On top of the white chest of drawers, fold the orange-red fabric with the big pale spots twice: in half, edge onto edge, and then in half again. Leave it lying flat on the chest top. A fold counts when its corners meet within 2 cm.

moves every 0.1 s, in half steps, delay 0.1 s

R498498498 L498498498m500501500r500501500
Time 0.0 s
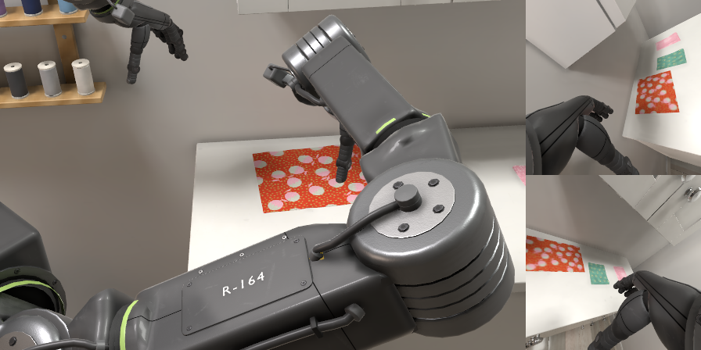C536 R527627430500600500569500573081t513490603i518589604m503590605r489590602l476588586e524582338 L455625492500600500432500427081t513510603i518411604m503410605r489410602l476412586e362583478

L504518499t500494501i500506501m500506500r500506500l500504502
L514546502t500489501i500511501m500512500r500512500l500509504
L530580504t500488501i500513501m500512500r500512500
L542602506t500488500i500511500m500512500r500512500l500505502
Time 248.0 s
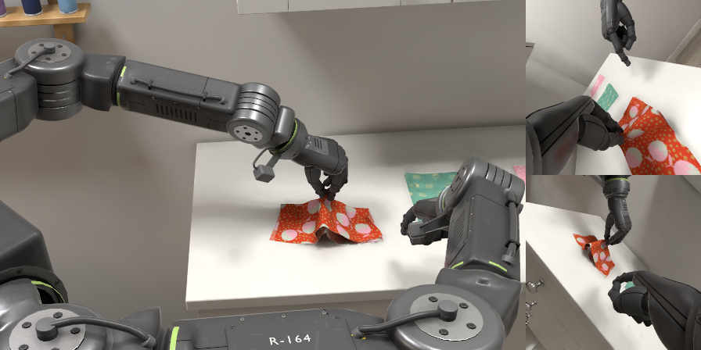C536 R550673435500600500479500598000t527566579i524593602m505534554r492532549l482532545e530619344 L519671473509596526400509500000t512468605i518458605m505459607r489462602l477460592e419617473

L510426485535498493500e516452490
L510430485535496493500
L510432485535496495500
L510438487533496497500
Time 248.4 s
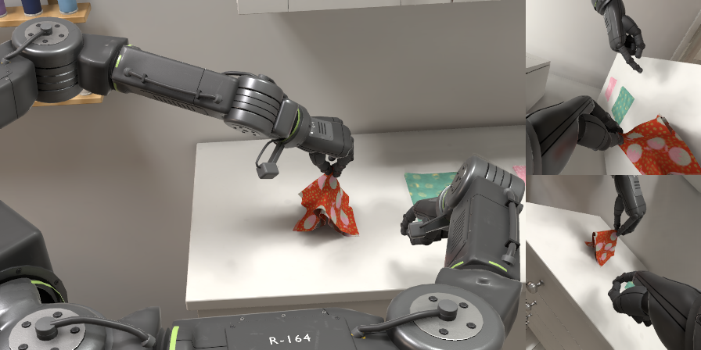C536 R550673435500600500479500598000t527566579i524593602m505534554r492532549l482532545e530619344 L521659471512588545401513501000t512468605i518458605m505459607r489462602l477460592e421609471

L508446489529496498500
L505460491520498499500
hold
hold
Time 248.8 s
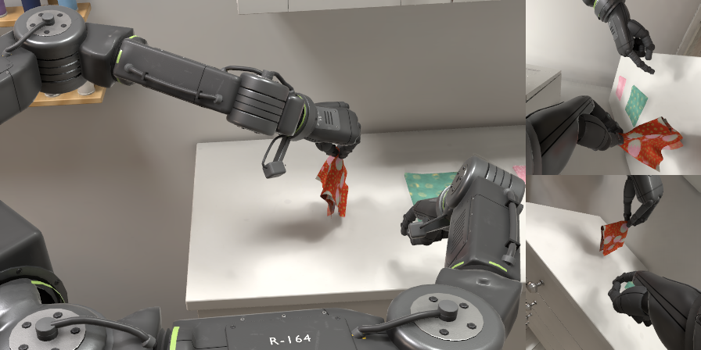C536 R550673434500600500479500598000t527566579i524593602m505534554r492532549l482532545e530619344 L523652470512582557401514501000t512468605i518458605m505459607r489462602l477460592e423605469

hold
hold
hold
hold
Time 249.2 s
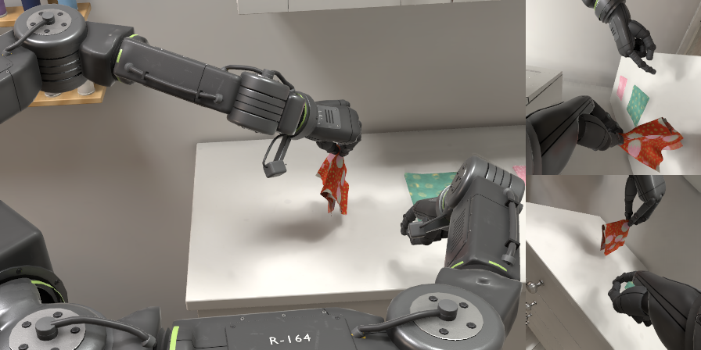C536 R550673435500600500479500598000t527566579i524593602m505534554r492532549l482532545e530619344 L523651470512581557401514501000t512468605i518458605m505459607r489462602l477460592e424605469

hold
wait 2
L490504501500500498500
L482512499501500496500
L470520500499500492500
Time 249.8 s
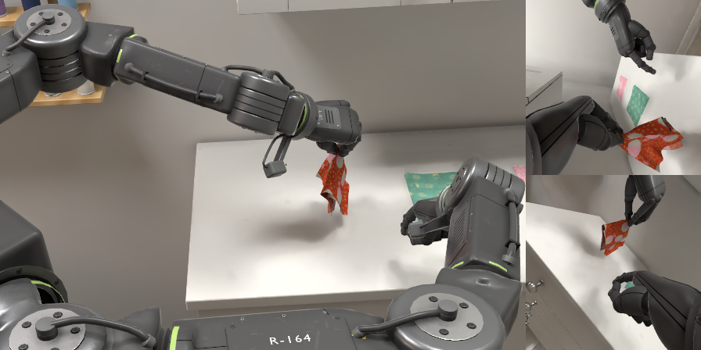C536 R550673434500600500479500598000t527566579i524593602m505534554r492532549l482532545e530619344 L523652470512581557401514501000t512468605i518458605m505459607r489462602l477460592e423605470

L462524500499500490500
L449526501500500486500
L441526501498500486500e451522531
L435524500498500484500e440520534
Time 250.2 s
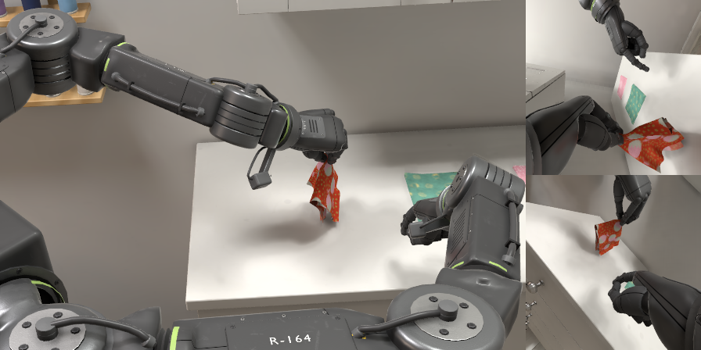C536 R550673435500600500479500598000t527566579i524593602m505534554r492532549l482532545e530619344 L517655470516581557402519501000t512468605i518458605m505459607r489462602l477460592e418608473

L431522500498500484500
L431528500499500482500
L431532500499500482500
L431542500498500484500
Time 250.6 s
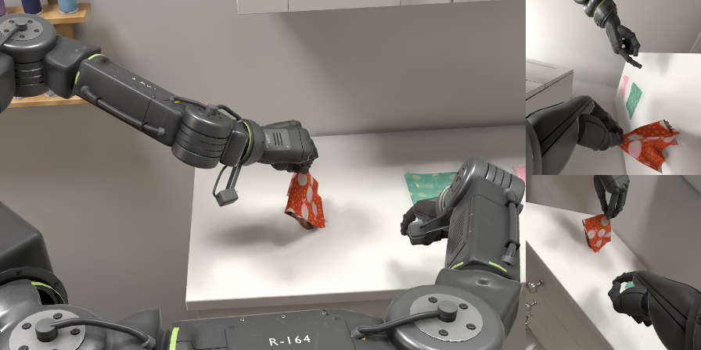C536 R550673435500600500479500598000t527566579i524593602m505534554r492532549l482532545e530619344 L507660470525579556404529501000t512468605i517458605m505459607r489462602l477460592e408612479

L431548500498500484500
L432556498498500486500
L433560500498500486500
L437562501e447544504
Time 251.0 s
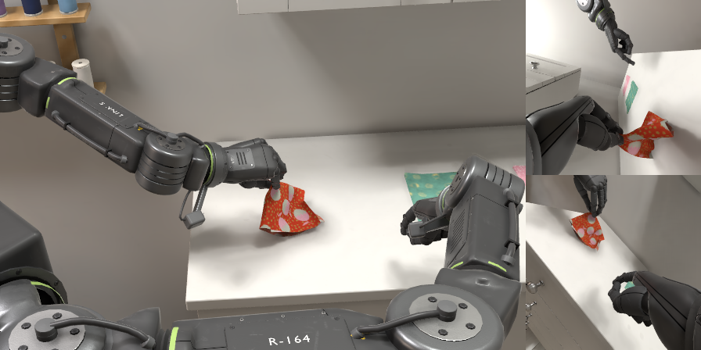C536 R550673435500600500479500598000t527566579i524593602m505534554r492532549l482532545e530619344 L496667470532577555408539501000t512468605i517458605m505459607r489462602l477460592e396621482

L439560501
L446554498498502500500
L454546499
L462536498
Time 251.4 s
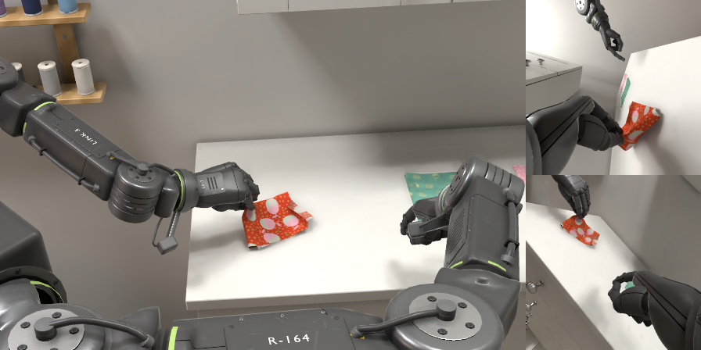C536 R550673435500600500479500598000t527566579i524593602m505534554r492532549l482532545e530619344 L486678471536576555409542501000t512468605i517458605m505459607r489462602l477460592e387628483

L470528500
L482516499
hold
hold
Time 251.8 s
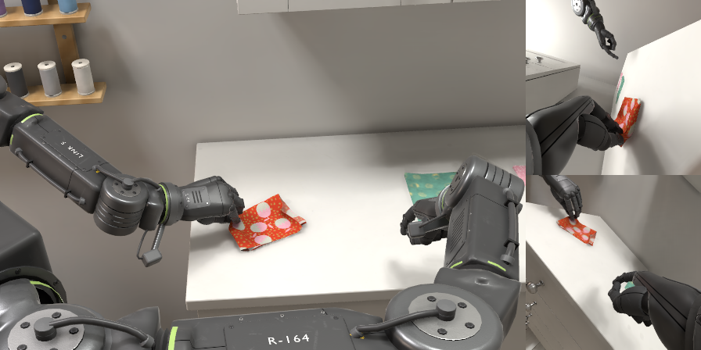C536 R550673435500600500479500598000t527566579i524593602m505534554r492532549l482532545e530619344 L480683471536576554409542501000t512468605i517458605m505459607r489462602l477460592e382631483

hold
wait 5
R483504522508494499500
R467508546516488498500
R449516571525482498500
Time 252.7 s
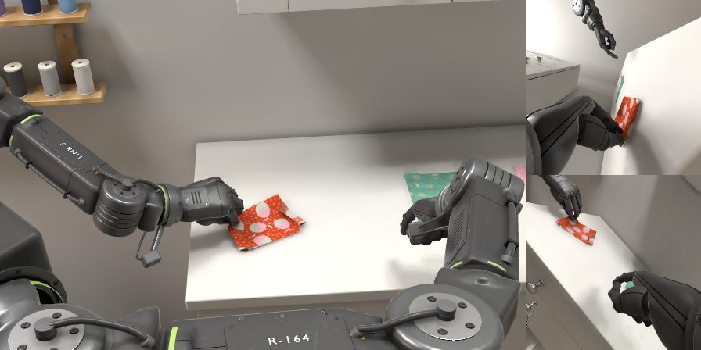C536 R550673435500600501478499598000t527566579i524593602m505534554r492532549l482532545e530619345 L480683471536576554409542501000t512468605i517458605m505459607r489462602l477460592e382631483

R439520584531478498500
R436526590533478499500
R436532592535476499500e475554561
R436536592535476497500
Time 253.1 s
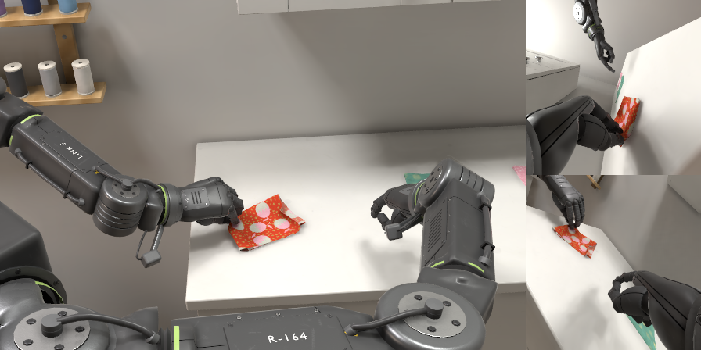C536 R540677451500598518465483592000t527566579i524593602m505534554r492532549l482532545e527628354 L480683471536576554409542501000t512468605i517458605m505459607r489462602l477460592e382631483

R438540590535476497500
R444538579531480498500
R454534562524484500500
R470522538516490498500
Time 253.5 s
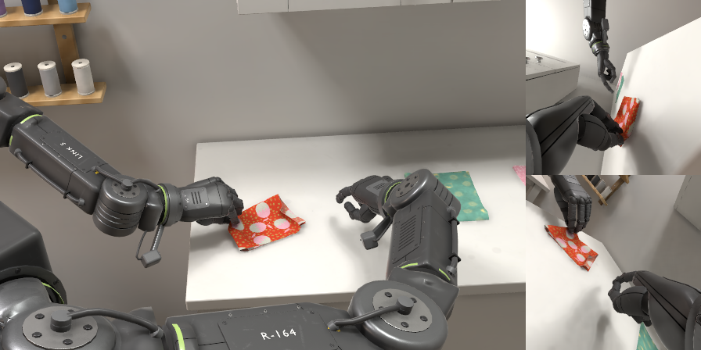C536 R530683467497593536453467582000t527566579i524593602m505534554r492532549l482532545e521638365 L480684471536576554409542501000t512468605i517458605m505459607r489462602l477460592e382631483

hold
hold
hold
hold
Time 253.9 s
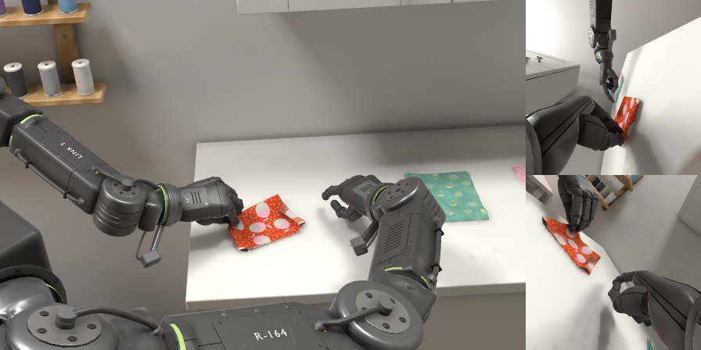C536 R527686471496591540450463578000t527566579i524593602m505534554r492532549l482532545e519640367 L480683471536576554409542501000t512468605i517458605m505459607r489462602l477460592e382631483

hold
hold
hold
R501498496
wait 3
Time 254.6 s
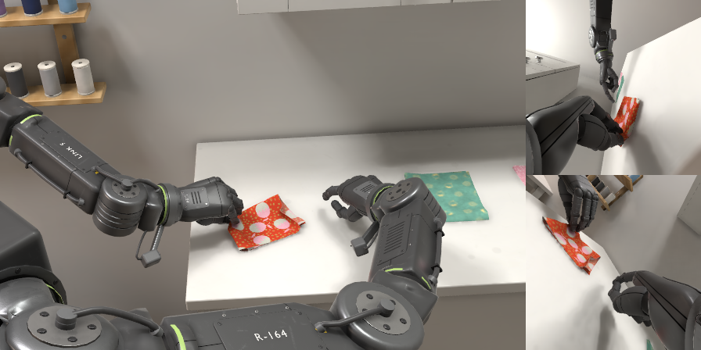C536 R528686470496591541450463578000t527566579i524593602m505534554r492532549l482532545e519640367 L480683471536576554409542501000t512468605i517458605m505459607r489462602l477460592e382631483

R514490490 L507490497
R531484480 L516480498502498500500
R553480468500502500500 L527468498504498499500
R563484457 L537460497508496499500e540482500
R566490451500502500500 L543452496510496501500e551472499
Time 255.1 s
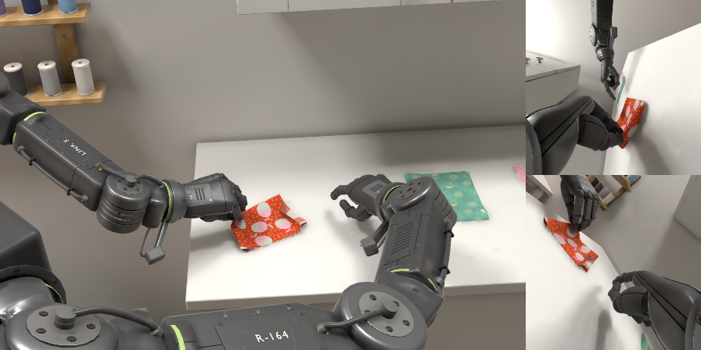C536 R532684468496591541450463578000t527566579i524593602m505534554r492532549l482532545e520639366 L482681471535576555409542501000t512468605i517458605m505459607r489462602l477460592e384630483

R565496447500502500500 L551444497511496506500i499510496
R556502452 L557438496513496510500
R543504458500502500500 L561436495514494514500
R524504473 L565436496516494515500
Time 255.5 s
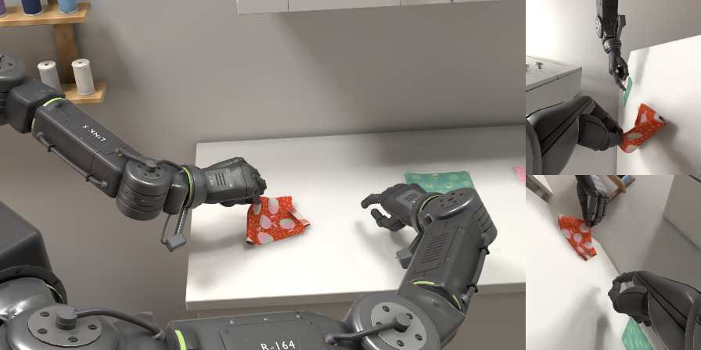C536 R543683460497591541451463579000t527566579i524593602m505534554r492532549l482532545e522639362 L491672471532573560408540501000t512468605i518459605m505459607r489462602l477460592e393625483

R510502485 L567440496516494516500
L569444496517494519500e583452472
Re501492506 L571448496517494521500e586450464
L571454496515496520500
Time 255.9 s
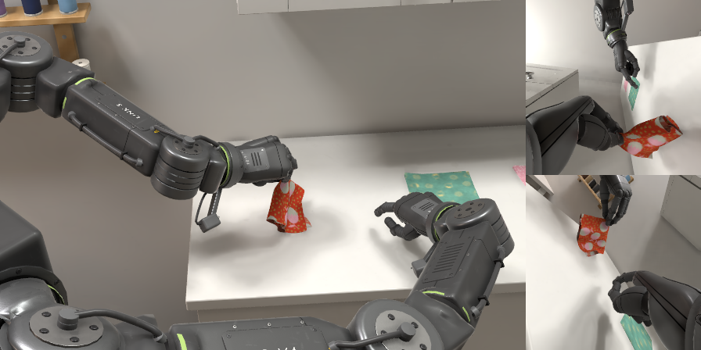C536 R547684456497591541452463579000t527566579i524593602m505534554r492532549l482532545e522639360 L504661470521569569404529501000t512468605i518459605m505459607r489462602l477460592e411615477

L571458496513496518500
L567464498510498516500
L561472497510498514500
L553480498507500509500
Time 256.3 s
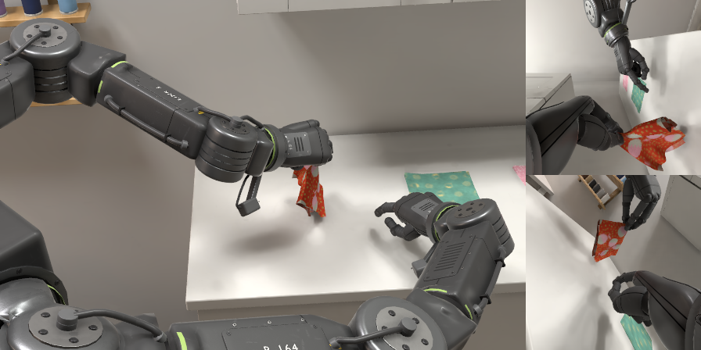C536 R547684456497591541452463579000t527566579i524593602m505534554r492532549l482532545e523638360 L516654470512566574402518500000t512468606i518459605m505459607r489462602l477460592e423610470

L543486498505500507500
L526492500
hold
hold
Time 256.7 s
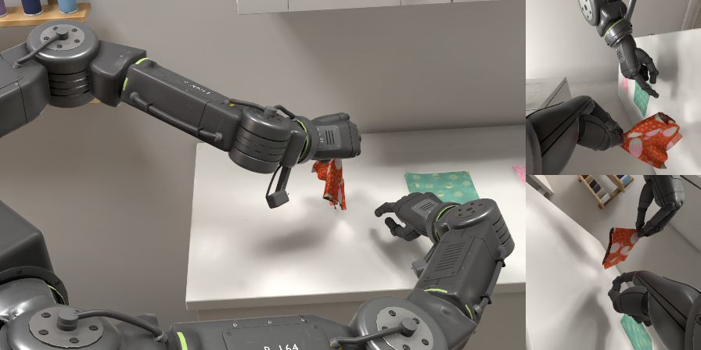C536 R547684456497591541452463579000t527566579i524593602m505534554r492532549l482532545e523638360 L523652470509564576401513500000t512468606i518459605m505459607r489462602l477460592e428610466

hold
hold
hold
R496498499
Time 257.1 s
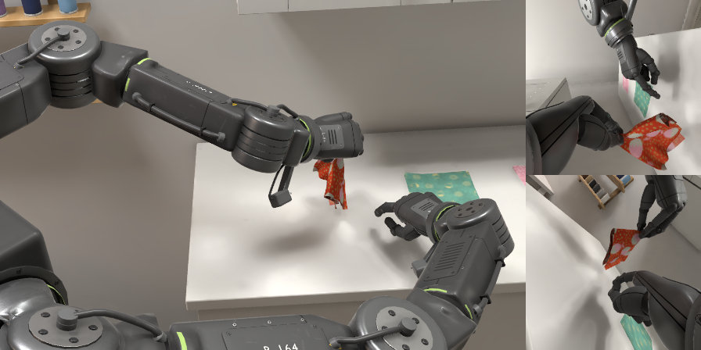C536 R547684456497591541452463579000t527566579i524593602m505534554r492532549l482532545e523638360 L523652470509564576401513501000t512468606i518459605m505459607r489462602l477460592e428610466

L496500501
hold
hold
R496496499
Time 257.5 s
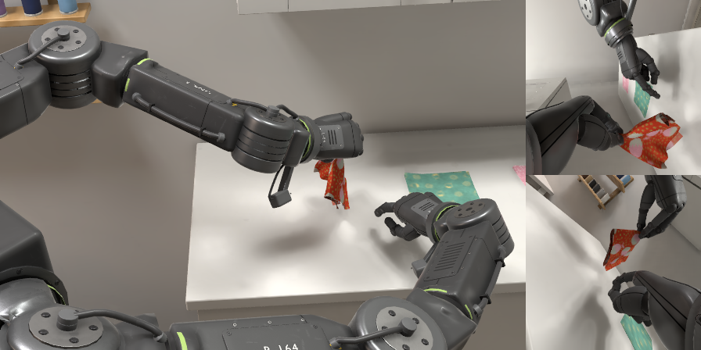C536 R547684456497591541452463579000t527566579i524593602m505534554r492532549l482532545e523638360 L523652470509564576401514501000t512468606i518459605m505459607r489462602l477460592e428610466

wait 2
R496498499
hold
L494500499500500498500
L486502498501500496500
L476508498501500494500
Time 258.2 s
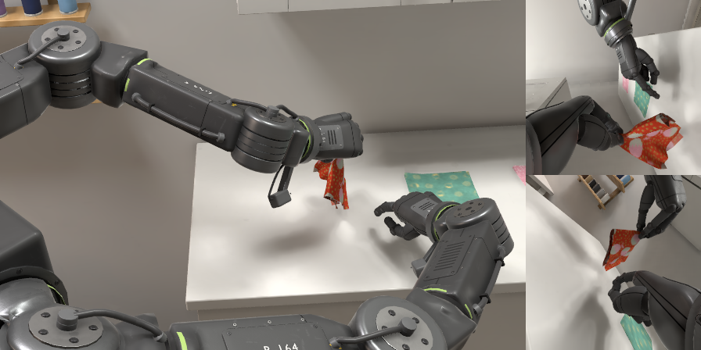C536 R547684457497591541452463579000t527566579i524593602m505534554r492532549l482532545e523638360 L523652470509564576401514501000t512468606i518459605m505459607r489462602l477460592e428610466

L466516499501500492500e477510519
L455522501500500488500e470512524
L445524500500500486500
L437524501500500484500
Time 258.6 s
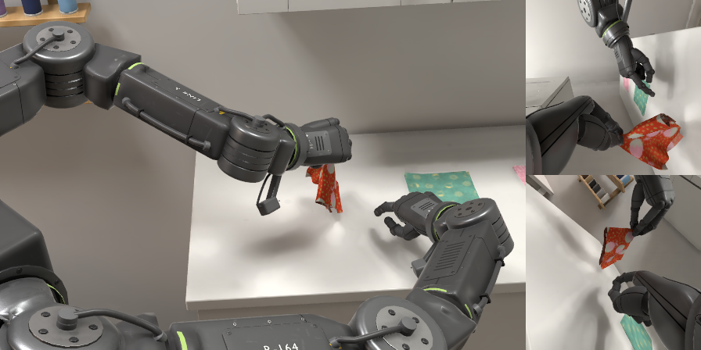C536 R547684457497591541452463579000t527566579i524593602m505534554r492532549l482532545e522638360 L517655470513563577402519501000t512468606i518459605m505459607r489462602l477460592e422612471

L433524500500500484500
L433526500501498482500
L433530500499498482500
L443528500500500486500
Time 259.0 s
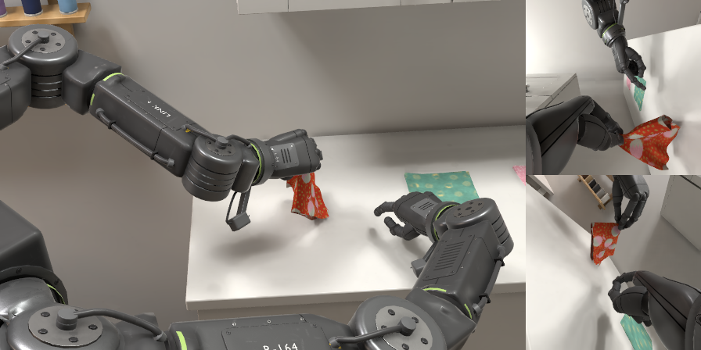C536 R547684457497591541452463579000t527566579i524593602m505534554r492532549l482532545e522638360 L508659470519561577404528501000t512468606i518459605m505459607r489462602l477460592e416615475

L464518501499500492500
hold
hold
hold
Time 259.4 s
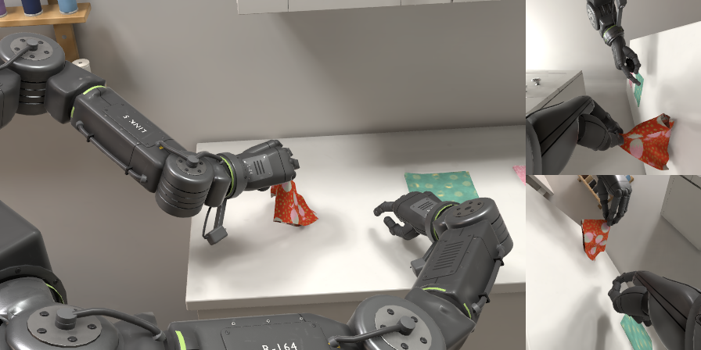C536 R547684457497591541452463579000t527566579i524593602m505534554r492532549l482532545e522638360 L501663470523561576406534501000t512468606i518459605m505459607r489462602l477460592e410619478

hold
hold
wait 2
L486510488488502498500e487502506
L473524476474506496500e474510510
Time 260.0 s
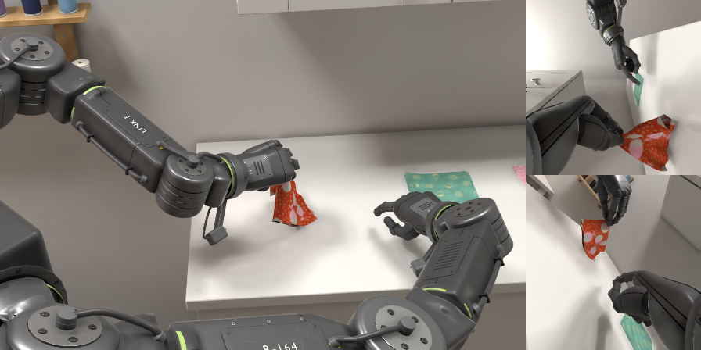C536 R547684457497591541452463579000t527566579i524593602m505534554r492532549l482532545e522638360 L501663470522561576406534501000t512468606i518459605m505459607r489462602l477460592e409619478

L462536468465506493500
R494498499 L458540469463504492500
R485498508 L456542471463502492500
R475500517 L455544475463500492500
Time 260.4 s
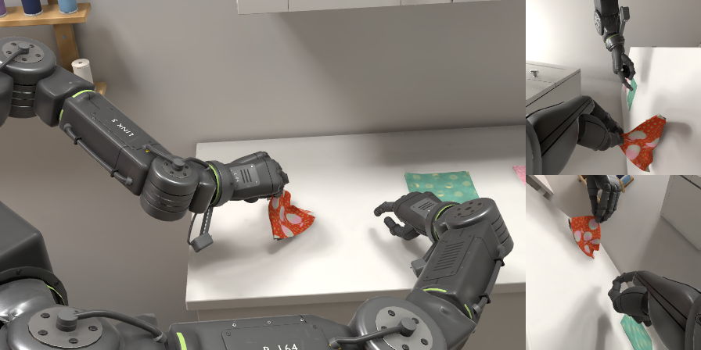C536 R547684457497591541452463579000t527566579i524593602m505534554r492532549l482532545e523638360 L496668466526572564407537497000t512468606i518459605m505459607r489462602l477460592e404622480

R464502527500498500500 L457544479465496491500
R457502534 L456542483467492489500e457534506
R452504537 L458538486469490491500
R452504537 L459534490473490492500
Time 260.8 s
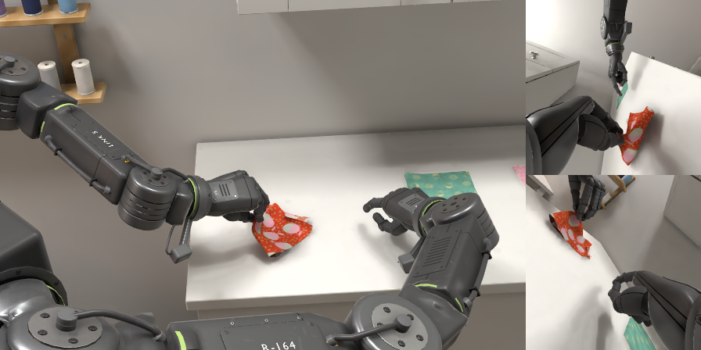C536 R542684461496591540451463579000t527566579i524593602m505534554r492532549l482532545e522639362 L489676461529582549409540488000t512468606i518459605m505459607r489462602l477460592e396628481

R450504537 L461528492477490494500
R452502535500498500500 L462522494482490495500
R457502532 L466516495486492496500
R466500525 L472510496490494499500
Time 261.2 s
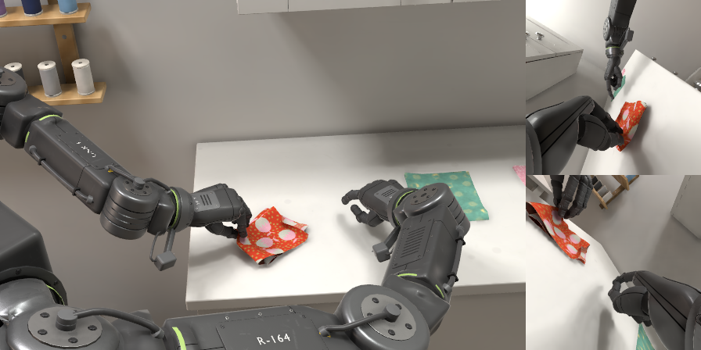C536 R533685468496591540451463579000t527566579i524593602m505534554r492532549l482532545e519640367 L482682460530588537412541475000t512468606i518459605m505459607r489462602l477460592e388633482

R478500515 L480506497
L490502499498498500500
hold
hold
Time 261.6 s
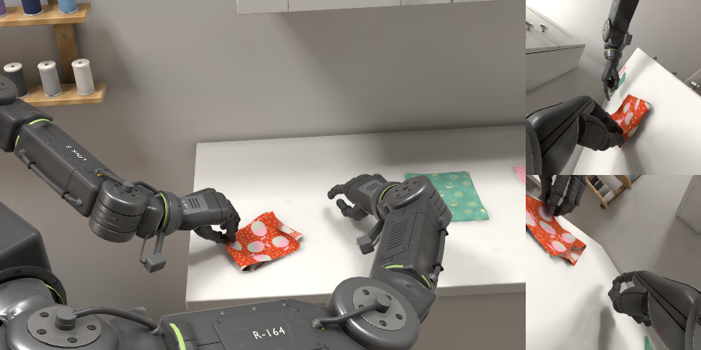C536 R530685471496591540450463579000t527566579i524593602m505534554r492532549l482532545e518640369 L479683459530589535413540472000t512468606i518459605m505459607r489462602l477460592e386634482

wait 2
L498498498
L501498496
R500498498
hold
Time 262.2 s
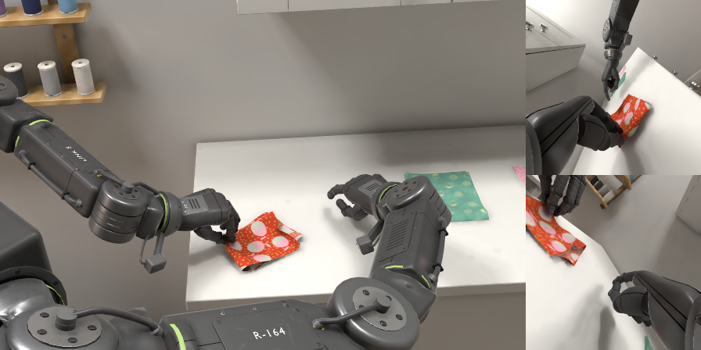C536 R530685471496591540450463579000t527566579i524593602m505534554r492532549l482532545e518640369 L479683459530589535413540472000t512468606i518459605m505459607r489462602l477460592e386634482

hold
hold
R474488482487498494500e518470489
R452480469472498488500
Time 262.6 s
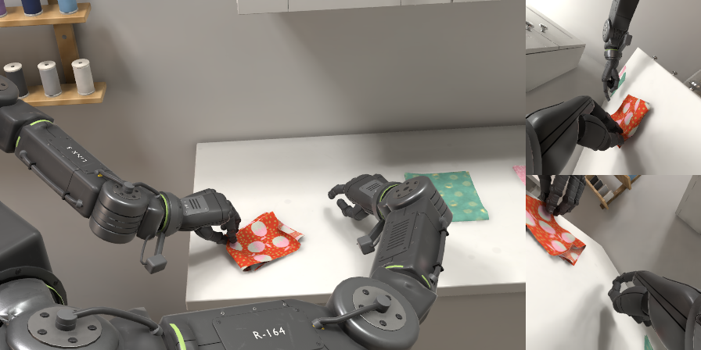C536 R529685471496592539450464579000t527566579i524593602m505534554r492532549l482532545e519640368 L479683459530589535413540472000t512468606i518459605m505459607r489462602l477460592e387634482

R432476453460498484500
R429482449456498485500
R431498449454498485500
R436516456456498485500
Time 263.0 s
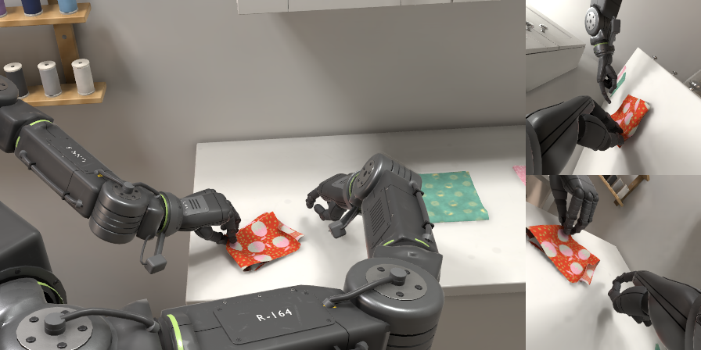C536 R518683463505599516447489584000t527566579i524593602m505534554r492532549l482532545e524627365 L479683459530589535413540472000t512468606i518459605m505459607r489462602l477460592e387634482

R454522469467500489500
R474520482
R489514490
R497510495
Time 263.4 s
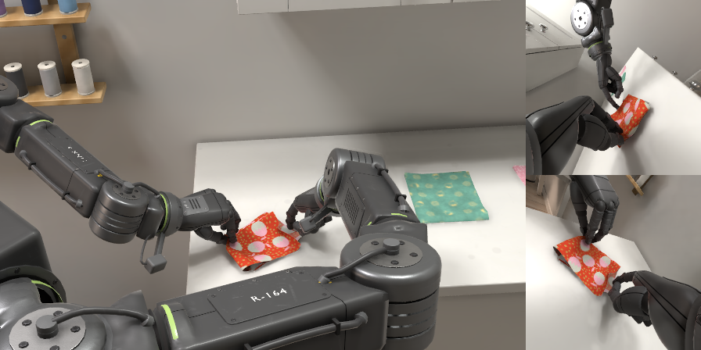C536 R513686458509600502447503585000t527566579i524593602m505534554r492532549l482532545e524623367 L479683459530589535413540472000t512468606i518459605m505459607r489462602l477460592e387634482

hold
Ri500499500
hold
hold
L504486503502500500500
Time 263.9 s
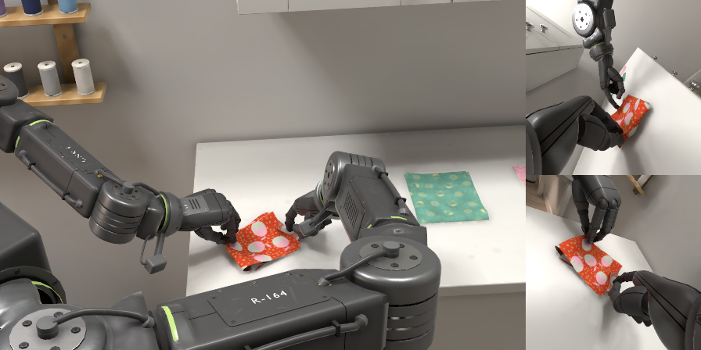C536 R513687458509600502447503585000t527566579i524593601m505534554r492532549l482532545e524624367 L479683459530589535413540472000t512468606i518459605m505459607r489462602l477460592e387634482

Ri501498501 L507474505504498501500
L513462510508498503500e518472505
L514462516511498508500
L513466522515498508500
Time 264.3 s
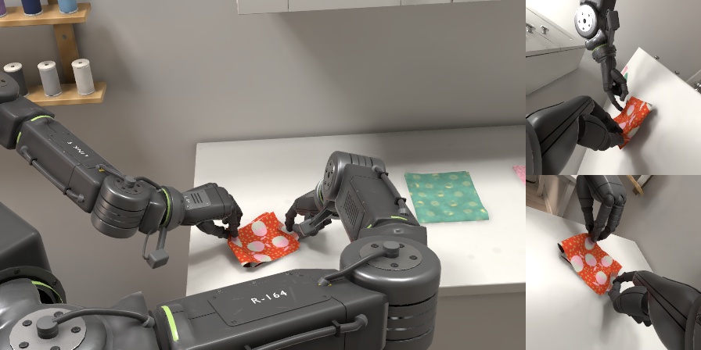C536 R513687458509600502447503585000t527566579i524593601m505534554r492532549l482532545e524624367 L480680460529588537413540472000t512468606i518459605m505459607r489462602l477460592e388632482

Ri500498501 L508476526517498509500
L502484527517496507500
Ri500497501 L498494526514496504500
L496500524510496501500
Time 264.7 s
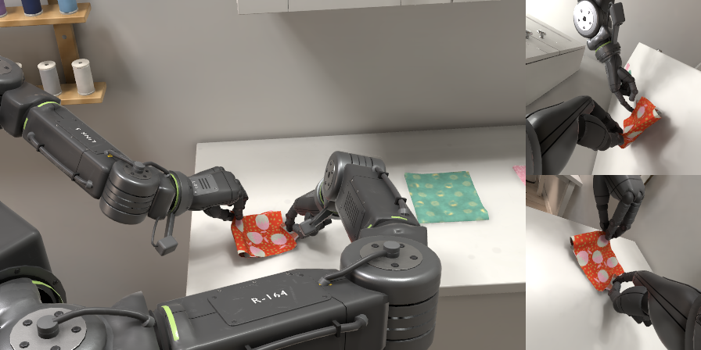C536 R513687458509600502447503585000t527566579i524593602m505534554r492532549l482532545e524624367 L482675465525586545411539475000t512468606i518459605m505459607r489462602l477460592e391627483

L495504519
L496504512
hold
hold
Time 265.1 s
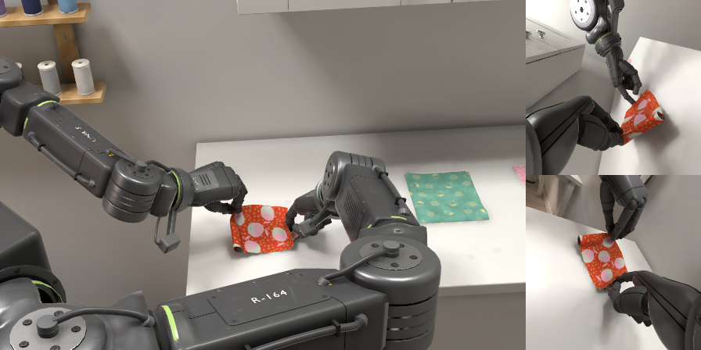C536 R512687458509600502447503585000t527566579i524593602m505534554r492532549l482532545e524624367 L482676468523584549411539475000t512468606i518459605m505459607r489462602l477460592e390627483

hold
L492508497496500497500
Ri501497502 L486518496493500495500
L482528497489500492500
L482530499487500494500
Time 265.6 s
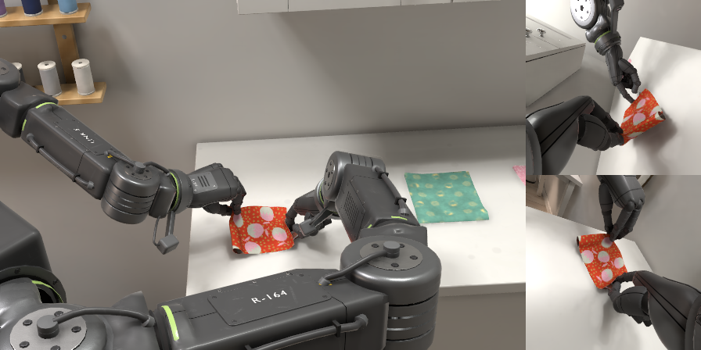C536 R513687458509600502447503585000t527566579i524593602m505534554r492532549l482532545e524624367 L481677468524585548412540475000t512468606i518459605m505459607r489462602l477460592e389628483

L486530500489500494500e482512499
Ri500498500 L488526498488500496500
L492516499
Ri500497500 L496508499
